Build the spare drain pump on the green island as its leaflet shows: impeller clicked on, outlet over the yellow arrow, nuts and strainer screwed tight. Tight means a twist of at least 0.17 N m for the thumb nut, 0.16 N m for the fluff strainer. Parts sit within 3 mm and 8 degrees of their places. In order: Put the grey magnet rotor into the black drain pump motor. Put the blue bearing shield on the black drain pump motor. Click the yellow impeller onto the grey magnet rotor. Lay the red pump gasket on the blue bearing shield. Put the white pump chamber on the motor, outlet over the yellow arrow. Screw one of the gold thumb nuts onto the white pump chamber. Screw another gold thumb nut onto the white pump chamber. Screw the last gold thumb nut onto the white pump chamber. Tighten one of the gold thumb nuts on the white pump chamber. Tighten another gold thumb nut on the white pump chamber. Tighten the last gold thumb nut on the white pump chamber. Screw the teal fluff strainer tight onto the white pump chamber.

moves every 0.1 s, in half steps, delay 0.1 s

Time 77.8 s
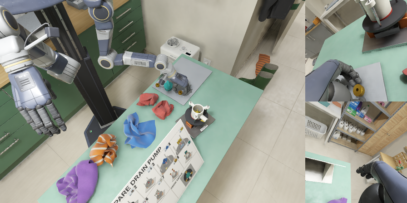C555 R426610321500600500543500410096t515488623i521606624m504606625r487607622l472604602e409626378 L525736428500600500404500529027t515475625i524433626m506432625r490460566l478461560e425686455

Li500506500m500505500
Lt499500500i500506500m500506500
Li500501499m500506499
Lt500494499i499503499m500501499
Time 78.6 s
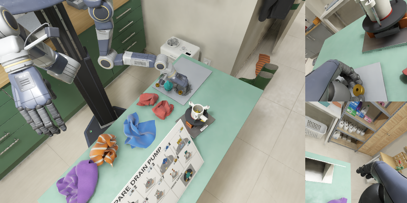C555 R426610321500600500543500410096t515488623i521606624m504606625r487607622l472604602e409626378 L525736428500600500404500529018t515470625i524438626m506437626r490460564l479461557e425686455

Lr500500497
Ll501500498
L496496501r500500497l500500498
L498490501
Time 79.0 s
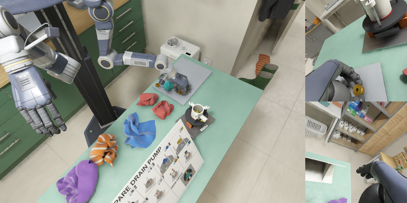C555 R426610321500600500543500410096t515488623i521606624m504606625r487607622l472604602e409626378 L525736428500600500404500529017t515470625i524438626m506438625r490460561l479460555e425686455

L499478498r500499497l500500498
L502460493
L505444490r500499498l500499498
L512426479500498500500
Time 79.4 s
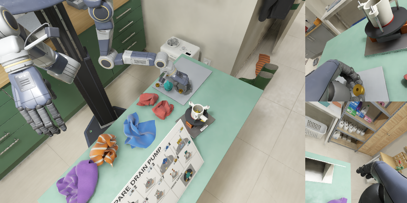C555 R426610321500600500543500410096t515488623i521606624m504606625r487607622l472604602e409626378 L526730426500600500404500529017t515470625i524438626m506438625r490459558l479460553e426686455

L519416468
L527414457r499499499l500499499
L534418446
L540426437e606490507
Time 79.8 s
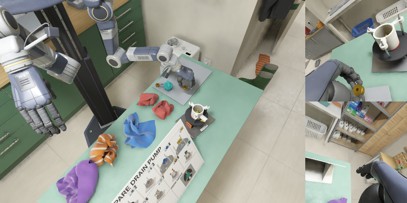C555 R426610321500600500543500410096t515488623i521606624m504606625r487607622l472604602e409626378 L531712418500600500404500528017t515470625i524438626m506438625r490458557l478459551e437687457

L543436430500498500500t502489497r500498499e613480501
L546446427t502488497i498508498m500505498
L548458420t502487497m500506498
L548474420500500500500t502487496i498508497
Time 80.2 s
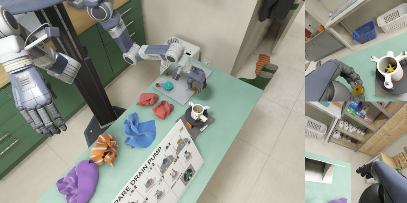C555 R426610321500600500543500410096t515488623i521606624m504606625r487607622l472604602e409626378 L542699402500600500404500527017t515470625i524438626m506438625r490457556l478458551e460683456

L546488425t503485496i499509497
L538502438
L528510452
L517512469497498499500
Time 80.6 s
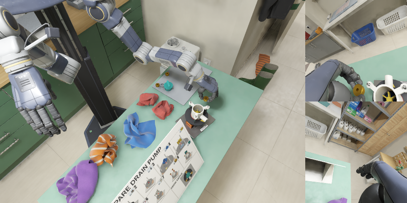C555 R426610321500600500543500410096t515488623i521606624m504606625r487607622l472604602e409626378 L552698386500600501404499527017t516470625i525439626m507438625r490457556l478458551e476675448

L507512485
L501508496499500498500
hold
hold
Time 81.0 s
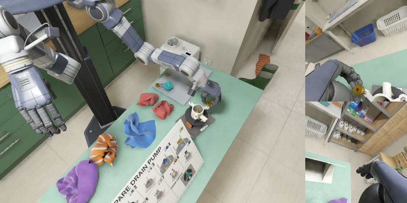C555 R426610321500600500543500410096t515488623i521606624m504606625r487607622l472604602e409626378 L554700383500600500403500526017t516470625i525439626m507438625r490457556l478458551e478673446

hold
hold
L498502501
L497506503
L497510503
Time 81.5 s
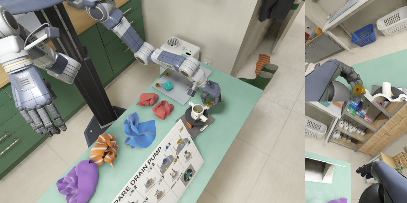C555 R426610321500600500543500410096t515488623i521606624m504606625r487607622l472604602e409626378 L554701382500600500404500526017t516470625i525439626m507438625r490457556l478458551e478673446

L496510501
L496510501
L498510501
L498510501
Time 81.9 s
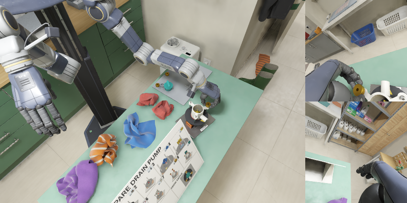C555 R426610321500600500543500410096t515488623i521606624m504606625r487607622l472604602e409626378 L554704383500600500404500526017t516470625i525439626m507438625r490457556l478458551e477674446

L496508501
hold
L496502501
hold
hold
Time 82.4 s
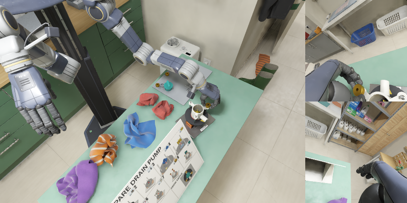C555 R426610321500600500543500410096t515488623i521606624m504606625r487607622l472604602e409626378 L554705383500600500403500526017t516470625i525439626m507438625r490457556l478458551e477674446

L496500501500528500500e508498516
L496500501500558500500
L496500501501578502500
L496500501501592502500t502487496
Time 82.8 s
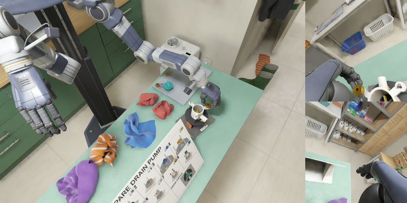C555 R426610321500600500543500410096t515488623i521606624m504606625r487607622l472604602e409626378 L554705383500600500415500553017t516470625i525438626m507438625r490457556l478458551e478674450

L496500501500600500500
L496500501500602500500t501488497i498507498
L496500501498590501500t500494499i499503499m500502499
L494500502498574501500t499500500i500499500m500499500
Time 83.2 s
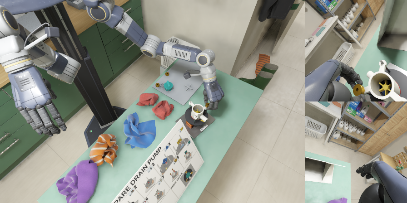C555 R426610321500600500543500410096t515488623i521606624m504606625r487607622l472604602e409626378 L554705382500600501473499596017t516471625i524438626m507438625r490457556l478458551e486668453

L480498496498542501500t500501500i500498500m500498500
L460498489500506500500t500502500i500497500m500497500
L493496492500488500500
L556494504500482500500i500497500r500501502l500501501
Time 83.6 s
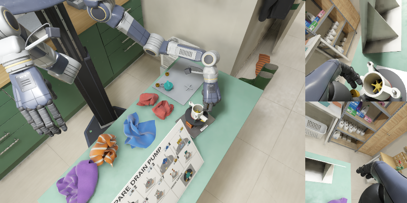C555 R426610321500600500543500410096t515488623i521606624m504606625r487607622l472604602e409626378 L550705381500600500496500600022t516473625i524436626m507436625r490457556l478458551e490664451

L563496518500482500500t500499500i500499500r500502504l500501504
L528498531499482498500t497496499
L469502521500482500500r500501504e467536533
L418498495500482500500i500501500r500501505l500500502e444556532
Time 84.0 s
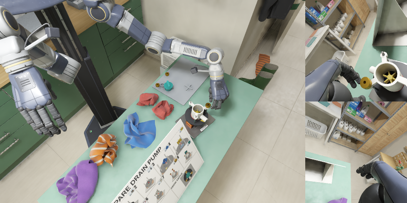C555 R427610321500600500543500410096t515488623i521606624m504606625r487607622l472604602e409626378 L559705385500600500482500598023t516472625i524434626m507435625r490459559l478459554e493661450

L422496476500482500500i500504499
L464498468501484502500i499505499m500504499r500501503l500500502
L527496486500482500500i499501499m500504499
L576500518500482500500m500501500r500500501l501500502
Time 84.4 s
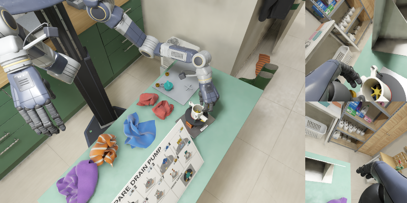C555 R425610321500600500543500410096t515488623i521606624m504606625r487607622l472604602e409626378 L549705380500600500469500595022t515472624i524435626m506435625r490460564l478459556e484669454

L563502535500482500500r500500501
L517498536499482498500t497495499r500500501
L460498512500482500500t499498500r500500501l500501501
L421494473500482500500
